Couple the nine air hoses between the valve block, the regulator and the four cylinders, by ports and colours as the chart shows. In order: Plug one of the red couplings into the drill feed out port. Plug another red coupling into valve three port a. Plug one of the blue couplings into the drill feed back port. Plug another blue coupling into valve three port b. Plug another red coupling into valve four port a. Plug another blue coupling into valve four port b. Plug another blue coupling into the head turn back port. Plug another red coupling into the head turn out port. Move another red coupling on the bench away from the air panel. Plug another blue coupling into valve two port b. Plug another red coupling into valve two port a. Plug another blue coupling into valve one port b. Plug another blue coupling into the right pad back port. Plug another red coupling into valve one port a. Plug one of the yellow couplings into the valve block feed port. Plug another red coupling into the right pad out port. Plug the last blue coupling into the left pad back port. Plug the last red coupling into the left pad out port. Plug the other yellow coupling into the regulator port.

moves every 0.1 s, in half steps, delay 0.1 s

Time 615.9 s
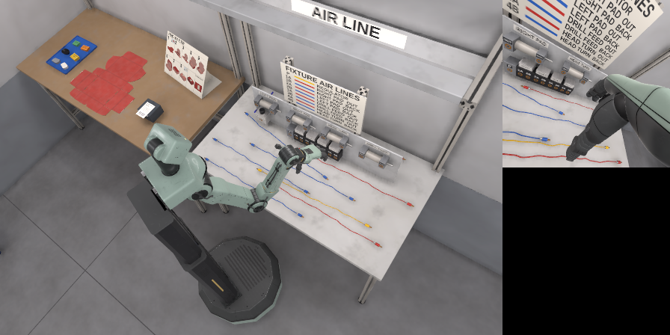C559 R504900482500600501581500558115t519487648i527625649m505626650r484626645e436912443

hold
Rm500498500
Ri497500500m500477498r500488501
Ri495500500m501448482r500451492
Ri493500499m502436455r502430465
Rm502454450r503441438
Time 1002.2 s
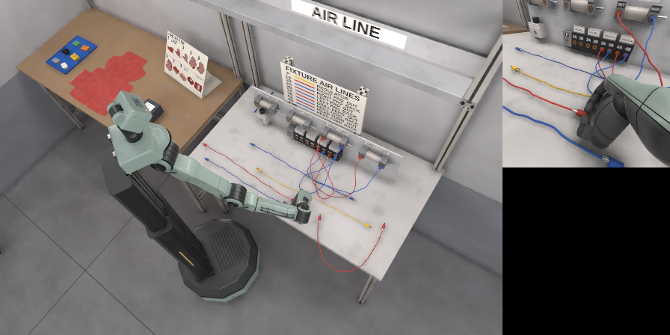C559 R482980470461589525554500584001t523540629i525566630m508555576r487552567e413899446

Rt501500500i501500500
R500502500t500499500i500501500
hold
Rt499499500i499501500
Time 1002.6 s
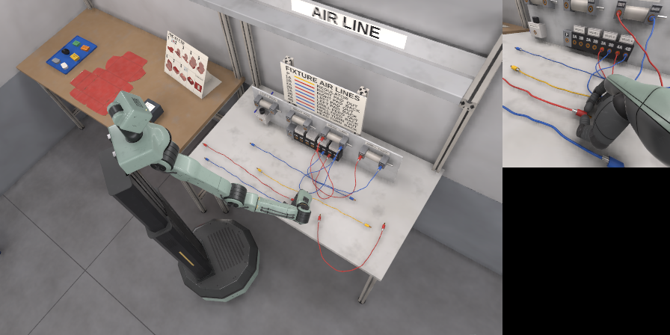C559 R482980470462589525554500584002t524539629i525567630m508555576r487552567e414899446

Rt500498500i500503500
Rt500494500i499508500m500499502r500499502
Rt499490499i498513500m500499506r500497507
Rt499494500i498510500m500500507r500497508
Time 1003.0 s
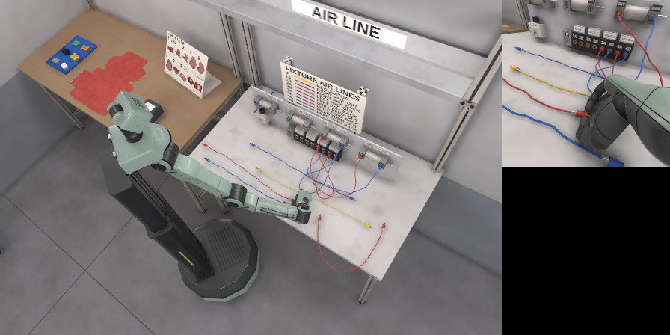C559 R482980470461589525554500584012t523533629i524575630m508553578r487551570e414899446

Rt499499500i499505501m500500507r500498508
Rt500503500m500500507r500499506
Ri500499500m500499506
Rr500500502
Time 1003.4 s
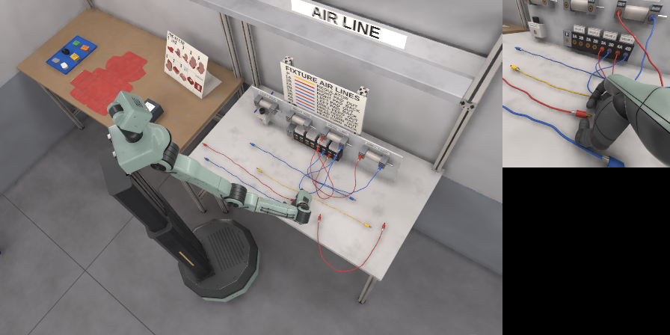C559 R482980470461589525554500584014t522533629i523580631m508553587r487548579e414899446

hold
Rm500500501
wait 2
R498486500
R498472500t500502499i501498499m500500499
R496458503t499501500i500499500m499500500
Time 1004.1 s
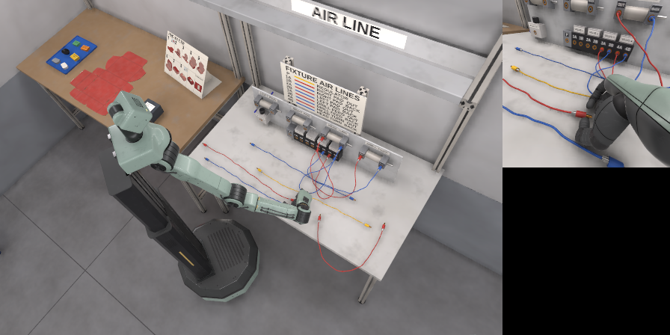C559 R482978470462589525554500584013t523534629i523579630m508553589r487549579e412900446

R492446510t500502499i500498499
R480442526t500500501i500500501m500500501
R469448544500502502500
R461458557
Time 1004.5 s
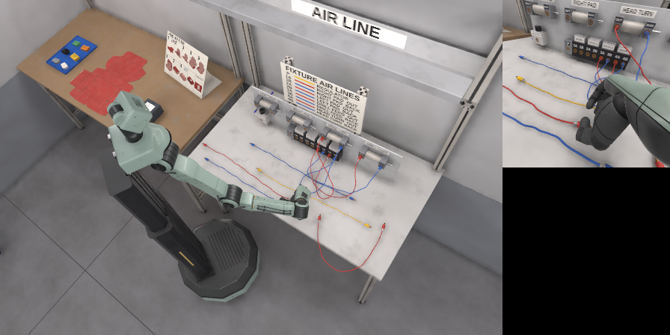C559 R479966474462589525555500584011t522535629i524578630m508553589r487549579e403907450

R460466564500502502500
R459472568
R457478568
R457482568502502500500
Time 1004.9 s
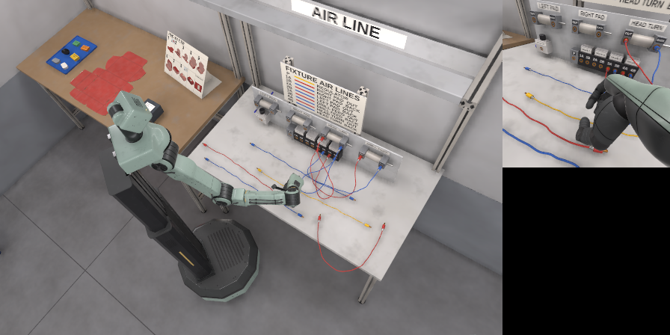C559 R470959488462589525556501583011t522535629i524578631m508553590r487549579e392913456

R457484570
R455486571
R457488570
R457492570500502502500
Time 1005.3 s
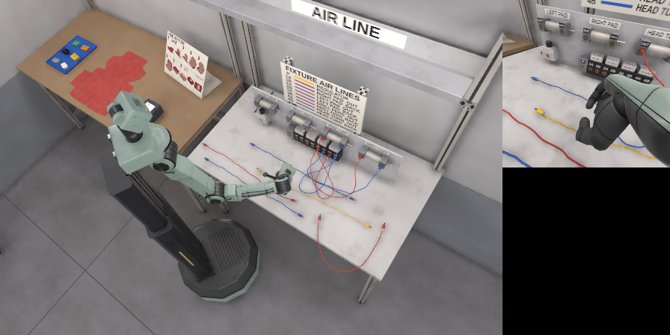C559 R461955503463590525557500582011t522535629i524578631m508553590r487549579e382917461

R457496570
R460500572502502500500
R460504572502502500500
R462508572502504500500
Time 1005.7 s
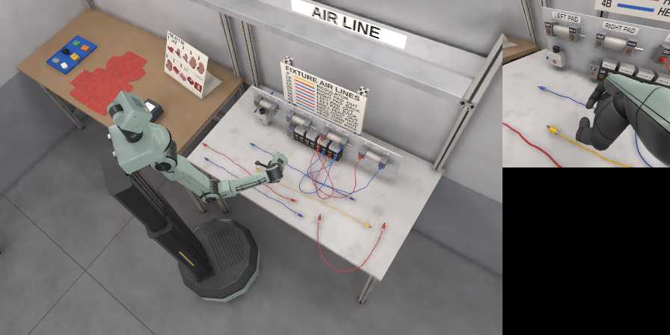C559 R452954520463589525558501582011t522535629i524578631m508553590r487549579e375919464

R462510574
R462512572
R462514572500502500500
R462518572
